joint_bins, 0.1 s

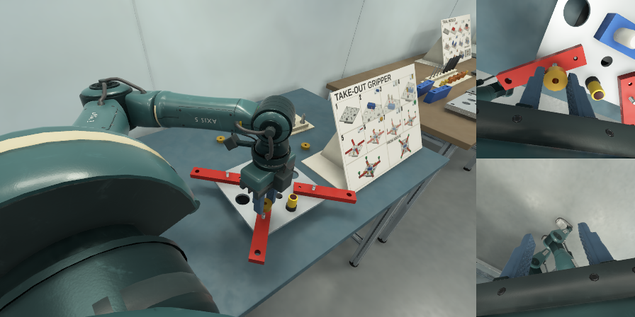R joints 98 97 -94 124 -89 93 -110, 309 -421 166, 0 0 -100, -68 -73 0, 60. L joints 63 71 -67 130 -98 93 151, 339 278 122, 0 0 -100, 100 8 0, 31. Torso joints 406. Base. Head 50 40. Camera 84 65 523, 49 59 -64, 76 -64 0

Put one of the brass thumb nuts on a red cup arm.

128 128 128 128 128 129 128 140 129 129 126 128 128 127 127 1 127 128 128 128 128 128
